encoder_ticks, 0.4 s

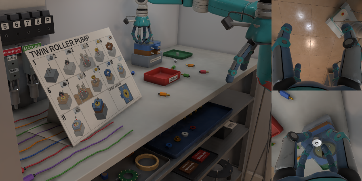R joints 82 80 -86 43 106 -90 100, 477 -664 133, -1 0 -100, -51 -86 1, 34, tips 0 -24 123, 24 0 123, 0 24 123, -24 0 123. L joints 88 69 -50 105 -72 112 -30, 418 280 265, 0 0 -100, 0 -100 0, 126, tips 0 73 123, 73 0 123, 0 -73 123, -73 0 123. Torso joints 408. Base. Camera 808 845 484, -18 -91 -37, -98 19 1
2982,2956,1069,2534,3257,1029,3184,34,0,-24,123,24,0,123,0,24,123,-24,0,123,3046,2833,1484,3238,1231,3321,1709,126,0,73,123,73,0,123,0,-73,123,-73,0,123,408,0,0,2048

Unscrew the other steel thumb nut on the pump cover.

3002,2955,1021,2528,3288,1039,3737,17,0,-13,123,13,0,123,0,13,123,-13,0,123,3046,2833,1483,3238,1231,3321,1709,126,0,73,123,73,0,123,0,-73,123,-73,0,123,408,0,0,2048
